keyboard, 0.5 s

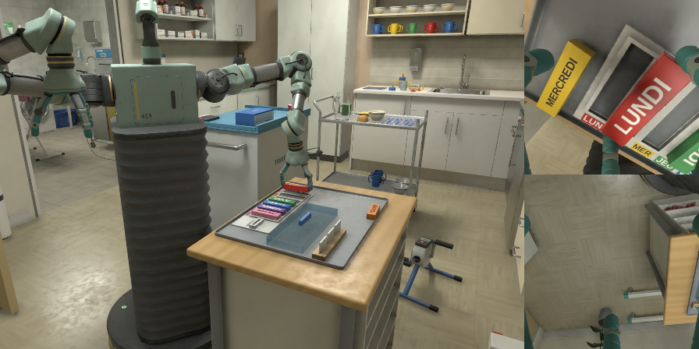R -488 192 968, 0 100 0, 93 0 37, 142, tips 0 -82 147, 71 41 147, -71 41 147. L 154 518 1485, 15 98 15, 52 5 -85, 116, tips 0 68 146, 54 -32 147, -58 -35 146. Base. Camera 584, 0 31 95, 100 0 0

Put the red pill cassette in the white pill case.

L> f3 w12 q1 x15
